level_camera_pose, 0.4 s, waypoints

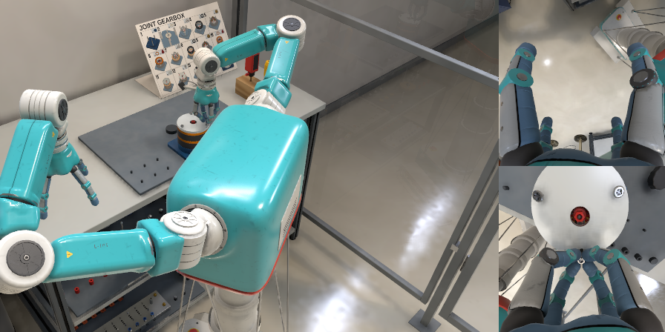R -86 948 1376, 0 100 0, 90 0 44, 8, tips 0 -10 122, 10 0 122, 0 11 122, -12 0 122. L -351 744 777, 0 100 0, 33 0 94, 126, tips 0 73 123, 73 0 123, 0 -73 123, -73 0 123. Base. Camera 1947, 4 64 77, 100 -6 0
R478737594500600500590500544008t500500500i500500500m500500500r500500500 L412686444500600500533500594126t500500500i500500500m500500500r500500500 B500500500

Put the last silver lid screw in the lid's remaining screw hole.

R478738594500600500590500544000t500502499i497500499m500497499r503500499
